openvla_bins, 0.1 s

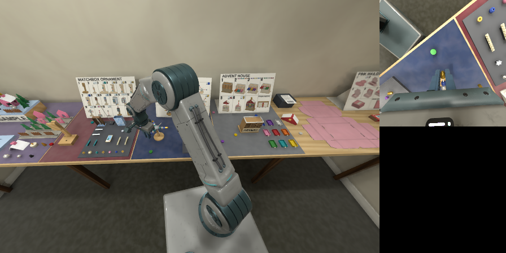R -253 57 763, -1 66 75, -88 -36 31, 12. Base. Camera 713, 0 -66 -75

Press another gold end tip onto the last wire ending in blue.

129 127 129 128 128 128 20 128 128 128
